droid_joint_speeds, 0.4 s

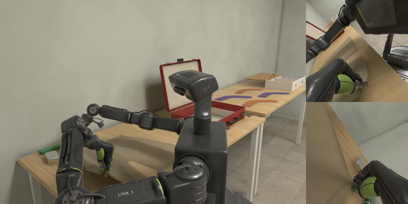R joints 82 29 -60 51 81 -66 -50, 700 -222 56, 29 -17 -94, 49 87 0, 0, tips 15 38 126, 21 54 126, 4 52 128, -12 47 121, -28 49 110. L joints 87 34 -63 99 122 -93 -48, 379 71 131, 0 1 -100, 50 86 0, 0, tips 15 -40 126, 22 -53 127, 2 -50 126, -13 -47 121, -28 -49 109. Torso joints 225. Base. Camera -20 857 628, 24 -93 -26, -97 -25 -2

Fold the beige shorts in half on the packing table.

[0.01, 0.00, 0.00, 0.00, 0.00, -0.01, 0.00, 1.00, 0.000, 0.000, 0.000, 0.000, 0.000, 0.000, 0.000, 0.000, 0.000, 0.000, 0.000, 0.000, 0.000, 0.000, 0.000, 0.02, -0.02, 0.01, -0.01, 0.01, -0.01, 0.03, 1.00, 0.000, 0.000, 0.000, 0.000, 0.000, 0.000, 0.000, 0.000, 0.000, 0.000, 0.000, 0.000, 0.000, 0.000, 0.000, 0.000, 0.000, 0.000, 0.000]
